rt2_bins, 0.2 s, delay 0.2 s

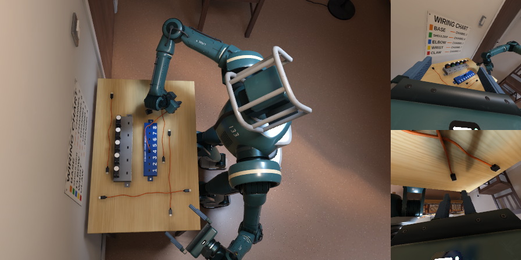R 286 -221 67, -52 -41 -75, 63 -78 -1, 28. L 309 349 305, 71 -70 -12, -69 -72 10, 110. Base. Camera 423 465 1505, -14 -35 -93, -99 5 13

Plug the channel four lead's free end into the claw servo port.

0 128 129 118 128 128 128 191 128 128 128 128 128 128 0 128 128 128
